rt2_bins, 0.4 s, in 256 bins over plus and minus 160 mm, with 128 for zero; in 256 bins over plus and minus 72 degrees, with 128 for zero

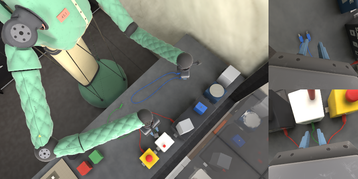R 771 -319 101, 33 -12 -94, -34 -94 0, 27. L 795 93 103, 12 6 -99, 43 -90 0, 34. Base. Camera 825 -440 1336, -22 24 -95, 89 44 -9

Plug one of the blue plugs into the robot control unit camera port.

0 127 129 131 128 128 128 193 127 147 104 124 137 165 177 128 128 128
